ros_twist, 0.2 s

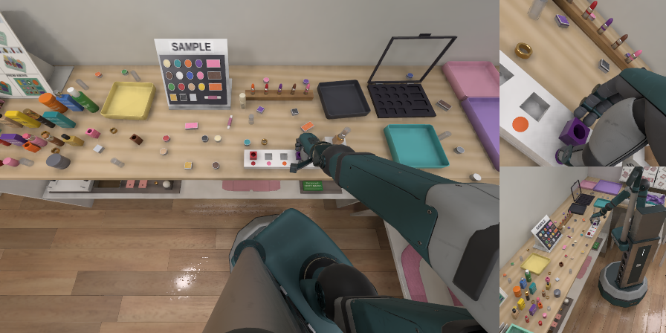R 280 313 39, -1 0 -100, 62 79 0, 38, tips 15 20 124, 21 73 126, 4 73 125. Base. Head 52 69. Camera -25 217 606, 23 28 -93, 78 -62 0

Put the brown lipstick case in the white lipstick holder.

twist: {linear: {x: 0.000, y: 0.000, z: 0.000}, angular: {x: 0.00, y: 0.00, z: 0.00}}
gripper: {position: 0.043}
thumb: {thumb_x: 0.000, thumb_y: 0.006, thumb_z: 0.000}
index: {index_x: 0.000, index_y: 0.000, index_z: 0.000}
middle: {middle_x: 0.000, middle_y: 0.000, middle_z: 0.000}
cmd_vel: {linear: {x: 0.000, y: 0.000}, angular: {z: 0.00}}
head: {pan: 0.00, tilt: 0.00}
